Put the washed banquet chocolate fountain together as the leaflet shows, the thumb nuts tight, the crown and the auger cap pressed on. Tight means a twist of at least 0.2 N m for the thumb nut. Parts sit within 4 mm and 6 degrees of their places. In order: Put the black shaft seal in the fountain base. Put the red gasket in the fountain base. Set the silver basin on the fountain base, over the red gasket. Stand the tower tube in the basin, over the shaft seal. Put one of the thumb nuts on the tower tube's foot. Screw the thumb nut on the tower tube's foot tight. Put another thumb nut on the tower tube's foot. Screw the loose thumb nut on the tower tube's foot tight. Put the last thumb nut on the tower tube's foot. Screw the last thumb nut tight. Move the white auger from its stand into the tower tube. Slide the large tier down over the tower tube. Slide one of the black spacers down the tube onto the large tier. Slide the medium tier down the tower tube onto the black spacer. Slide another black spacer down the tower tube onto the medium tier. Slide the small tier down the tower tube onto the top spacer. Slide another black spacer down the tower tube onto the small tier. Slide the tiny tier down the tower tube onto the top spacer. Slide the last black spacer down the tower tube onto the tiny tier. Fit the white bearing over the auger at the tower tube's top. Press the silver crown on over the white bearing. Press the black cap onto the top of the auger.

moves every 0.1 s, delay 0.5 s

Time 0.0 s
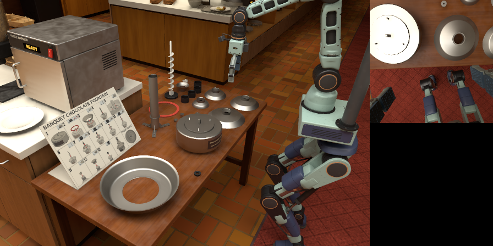C533 R558651581501600500534500594138e637551558

hold
R498502497
R496504491500499500494
R493507484500497500500
R490509479500496500489
R487511473500496500500
R483514467500495500492
R481516463500494500500
R481516463500494500492
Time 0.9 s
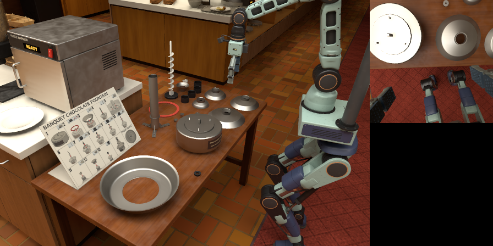C533 R556653577501600500532500595132e636551558

R482514463500494501500
R482514463499494501493
R481515462499494501500
R481517463500494500493
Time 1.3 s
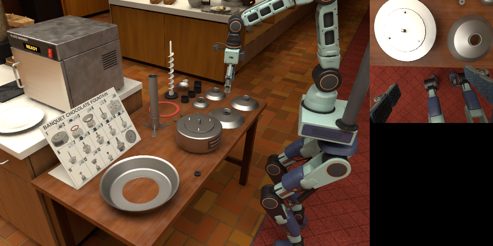C533 R549659563502600500525500597119e629553556

R482516463500494500500
R482515463499494501493
R482515463499494501500
R482516464500494501491
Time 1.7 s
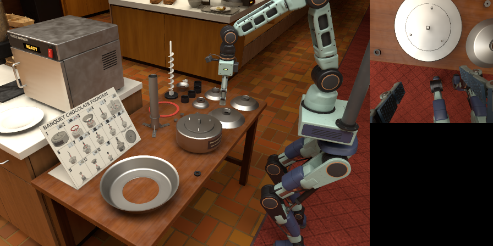C533 R541666547501600500516500599107e619556554

R483519465500494501500
R484521468499495501489
R483525470499495501500
R483528472500494500487
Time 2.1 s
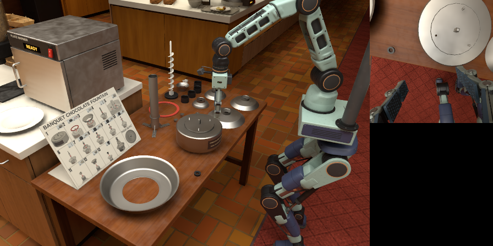C533 R533672531501600500507500600095e609562549

R485531474500494500500
R485534476499495501487
R486535478499495501500
R487535478500494501490
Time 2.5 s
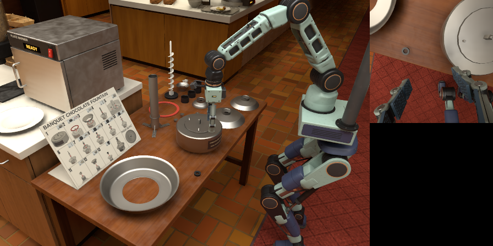C533 R526682517501600500499500600079e598570543

R488532480500495501500
R489527483499496501495
R491521487499497501500
R494515490500497501500
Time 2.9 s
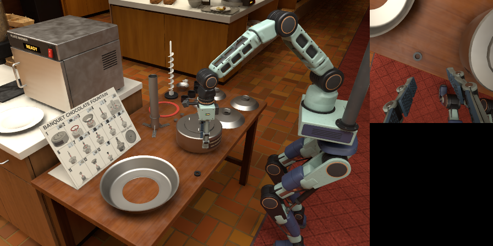C533 R519696506502600500490500600060e587581537

R497508494
R499503498
hold
hold
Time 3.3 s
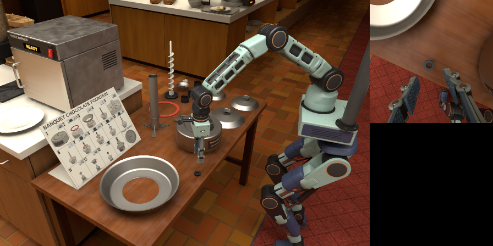C533 R514709498501600500484500599049e581592532

hold
hold
hold
hold
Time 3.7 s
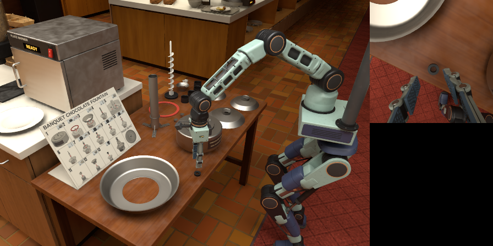C533 R514711497501600500482500598049e580594531

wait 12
R500506500500500500503
R500513501500500500495
R501521502
R501524503500500500490
R501524502
R501521501499500500500
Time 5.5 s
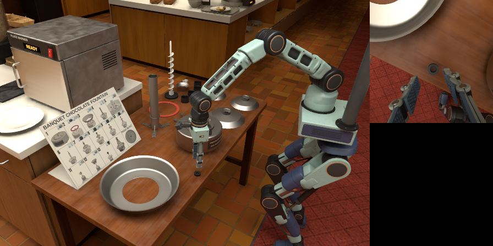C533 R514712497501600500482500598050e580595531

R501516501
R500512501
R500507500500500500500
R501505500
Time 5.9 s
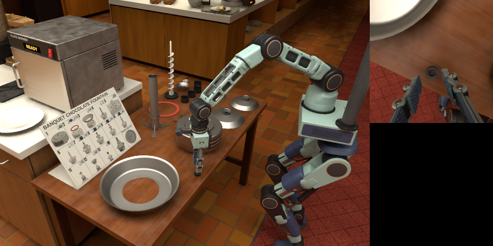C533 R514721498501600500482500598042e577600530

R500503500
hold
hold
hold
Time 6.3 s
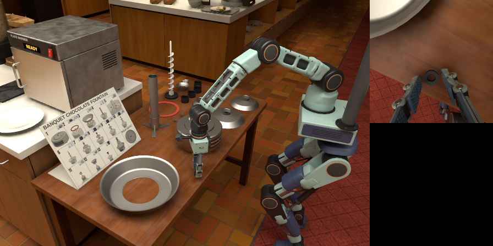C533 R514727498501600500482501598042e575603530

R500499500500500500478
hold
hold
hold
hold
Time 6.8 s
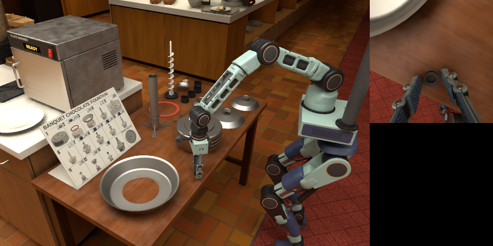C533 R514728498501600500482501598042e575603530

hold
hold
hold
R500496500
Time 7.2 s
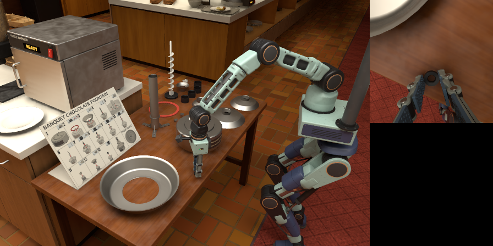C533 R514728498501600500482501598029e575603530

R501492501
R501486502
R501482504
R500475509500499500500
R501471514500498499500
R500468519500498499500
R501467523501497500500
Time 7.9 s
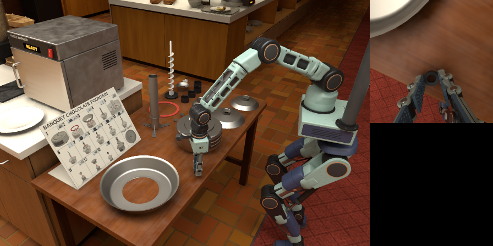C533 R515724499501600500482501598029e576601531

R501466526501497500500
R502466529500496499500
R502470531500496499500
R502475533500496499500
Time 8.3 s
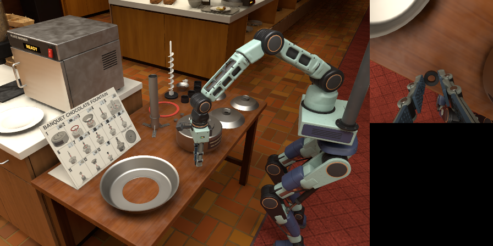C533 R515712504501600499480501598029e580592535

R502480536500496500500
R502485540500495500500
R502491542501495500500
R502496544501495499500
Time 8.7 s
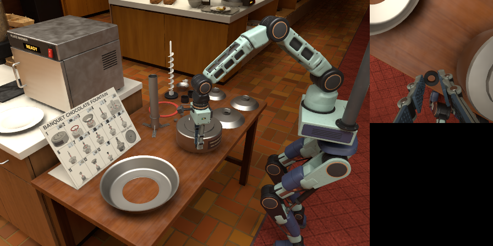C533 R516698517501600500474500597029e586582544

R502499545500495499500
R502499545500495500500
R502498540501496500500
R502498532501496500500
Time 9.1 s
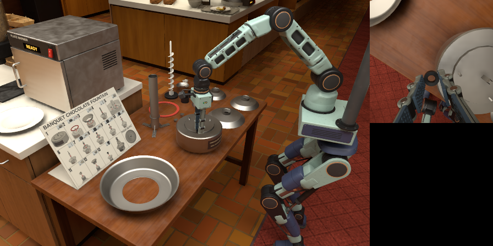C533 R517691534501600500468500595029e590576553

R501499524
R501500516500498500500
R500500508
R500500503
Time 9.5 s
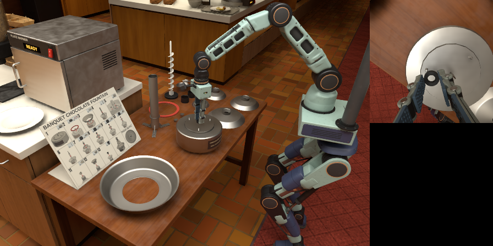C533 R518690553501600500461500592029e592575562

hold
hold
hold
R500502500
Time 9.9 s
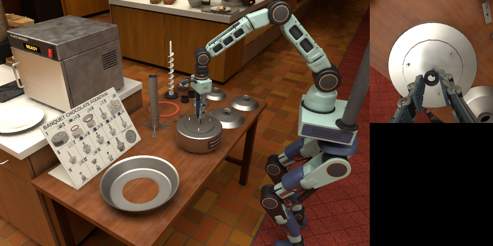C533 R518690560501600500458500591029e593575565

R500505500
R500506500
R499505500
R499505500
R500506500
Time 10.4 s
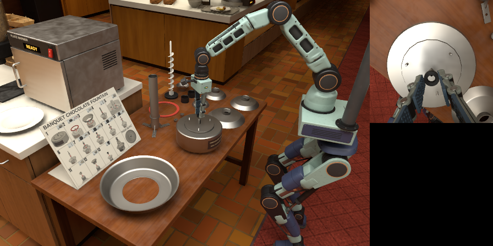C533 R518690560501600500458500591029e593575565

R500506500
R500505500
R500505500
R501505500
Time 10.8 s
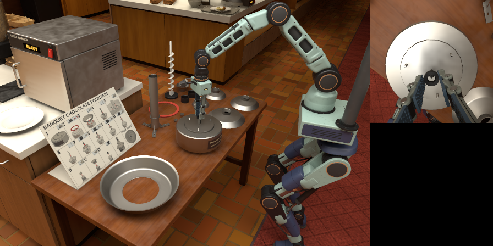C533 R518693560501600500458500591029e592576566

R500505500
R500505500
R500505500
R500505500
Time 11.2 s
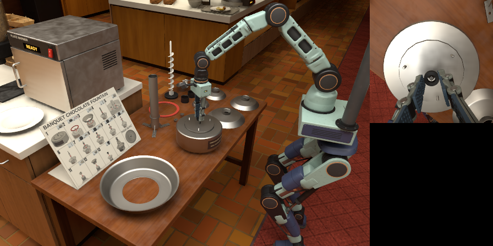C533 R518695560501600500458500591029e591577566

R500506500
R500506500
R500505500
R500505500
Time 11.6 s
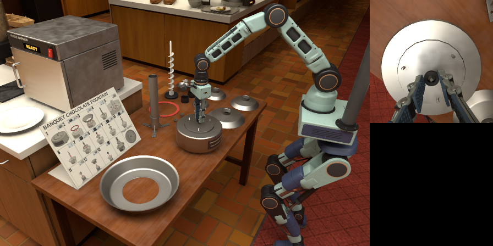C533 R518697560501600500458500591029e590578566

R500506500
R500505500
R500500500
hold
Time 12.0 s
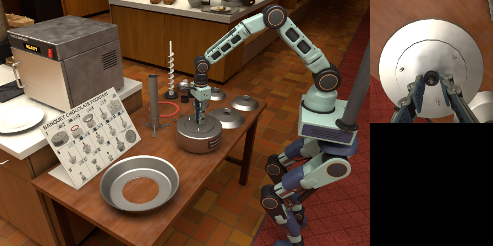C533 R518700560501600500458500591029e589579566

hold
hold
hold
hold
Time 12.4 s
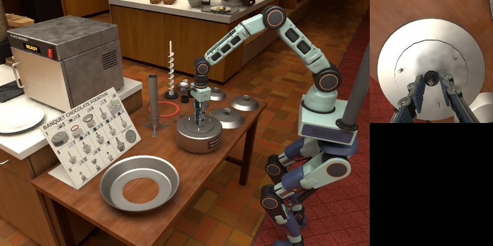C533 R518701560501600500458500591029e588579566

R500500500500500500514
R500500500500500500511
hold
hold
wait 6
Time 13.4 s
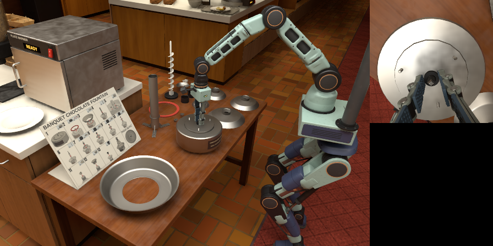C533 R518701560501600500458500591033e589579566

R500496500
R500492500
R500487500
R500484500
R499478500
R499475500500500500503
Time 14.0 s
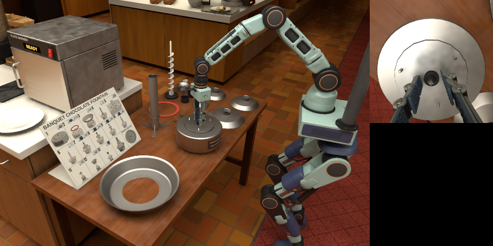C533 R518700560501600500458500591040e589579566

R500478500
R500481500500500500497
R500487500
R500491500
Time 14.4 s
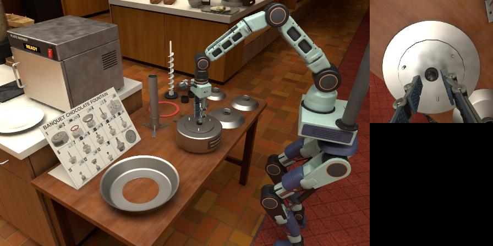C533 R518693560501600500458500591040e592576565

R500495500
R500498500500500500505
hold
hold
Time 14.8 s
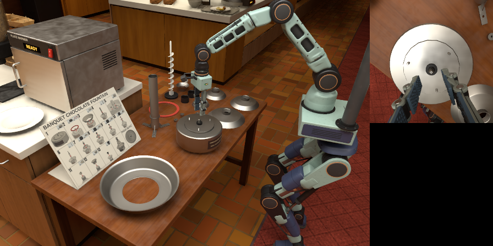C533 R518684560501600500458500591043e595573565

hold
hold
B504502500
B515509500
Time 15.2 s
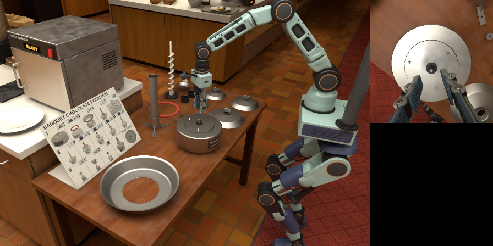C533 R518683560501600500458500591038e595572565

B528517500
R498502499 B537522500
B538522500
B530518500
B516510500
hold
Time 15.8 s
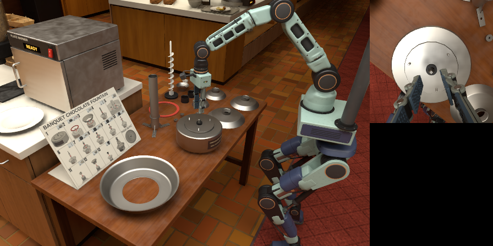C533 R514683560500600500458500591038e589572564

hold
hold
hold
hold
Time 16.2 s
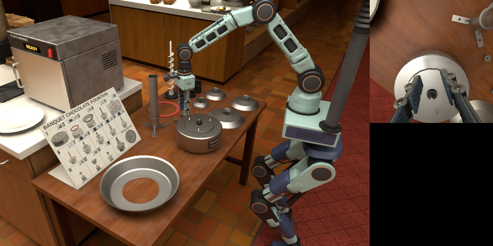C533 R497684556501600500458500591038e573573560

R500500501
R499502506
R497504512
R495507520500499500500
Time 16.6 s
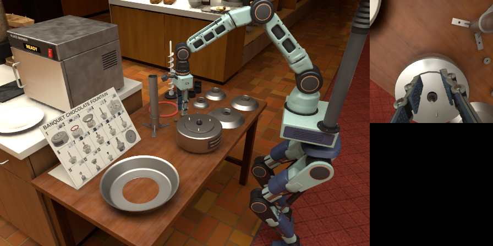C533 R497683556501600500458500591038e574573561

R494509526500499500503
R492512534500499500500
R491514539500498500500
R491515541500498500496
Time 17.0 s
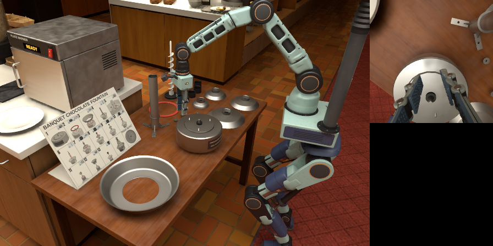C533 R496684559501600500458500591038e573573562

R490515542500499501494
R490514542500499501500
R490514542500498500500
R490515542
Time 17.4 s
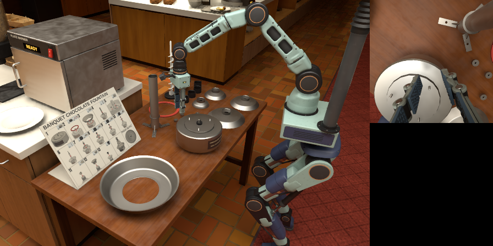C533 R493689573501600500456500590041e570578568

R491516541501499501500
R491516540501499501500
R491516537501498501503
R491518533
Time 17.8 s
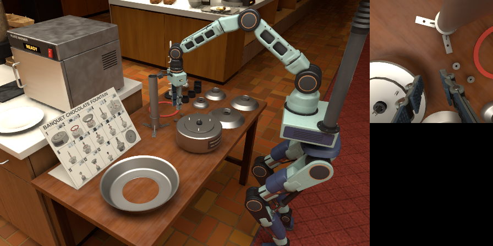C533 R489695591501600500454501589035e566587577

R492519527500499500496
R492521522500499500500
R492522518
R494520513501499501500
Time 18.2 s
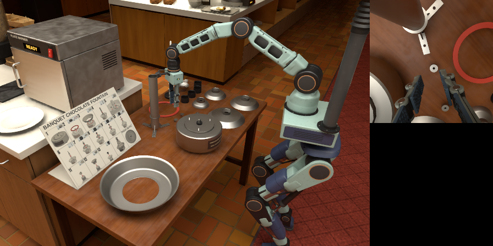C533 R485702608501600500452500588037e562598586

R496516510
R497511508
R497509505
R498505502
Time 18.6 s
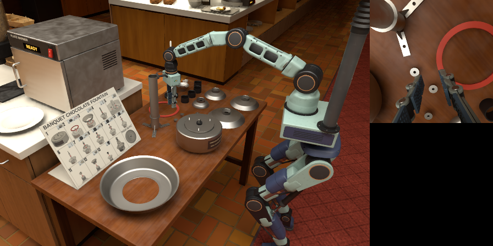C533 R482711619502600500451501587033e558612590

hold
hold
hold
R500506501500500500503
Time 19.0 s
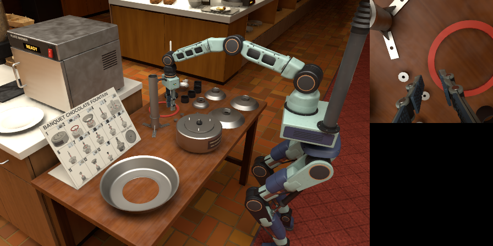C533 R480717622501600500450500587033e557619592

R500512501500500500497
R501518500
R501519499
R501517500
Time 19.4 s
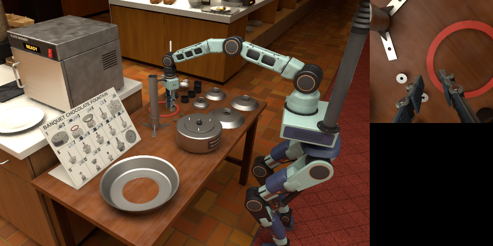C533 R480717622501600500450500586033e557619592

R500511500
R500507500
R500504500
hold
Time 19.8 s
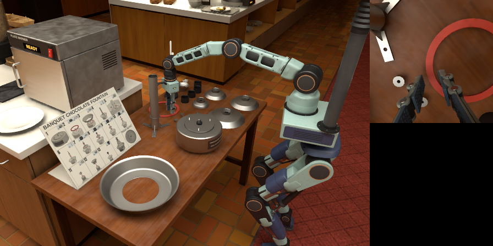C533 R481724622501600500450500586030e556623592

hold
R500500500500500500478
hold
hold
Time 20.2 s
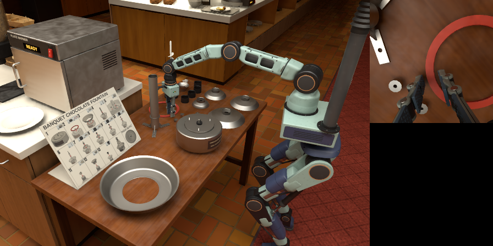C533 R481728622501600500450500586030e555625592

hold
hold
hold
hold
hold
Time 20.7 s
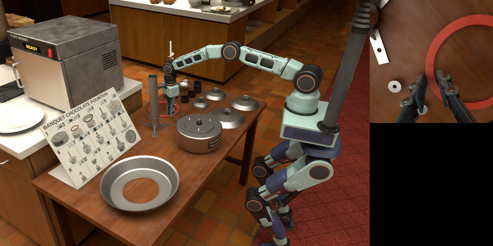C533 R481728622501600500450500586013e555625592

R500500500500500500514
R500500500500500500511
hold
hold
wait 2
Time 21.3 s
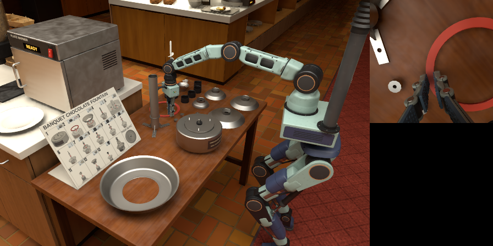C533 R481728622501600501450500586012e555625592

hold
R501501501
R502501501
R502501501
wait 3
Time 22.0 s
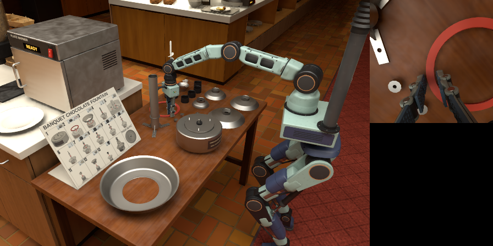C533 R481728622501600501450500586023e555625592

hold
R500501500
hold
R500502500
